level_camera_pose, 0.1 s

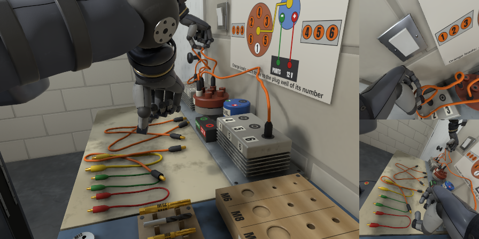R -70 177 408, -17 98 3, 13 -1 99, 11, tips 17 28 107, 17 66 107, 6 43 74, -10 40 66, -21 39 59. L 78 99 923, 7 99 -8, -95 4 -32, 0, tips 18 -37 106, 19 -52 108, 7 -45 63, -10 -43 56, -22 -42 51. Base. Camera 321, -2 37 93, 100 6 0
R483544352483598503513499599011t500500500i500500500m500500500r500500500l500500500 L519525481507599492405504468000t500500500i500500500m500500500r500500500l500500500 B500500500

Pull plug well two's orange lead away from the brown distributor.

Rt500499500i500499500 L520525481507599492405504468000t500497497i500499497m500501507r500502506l501502505
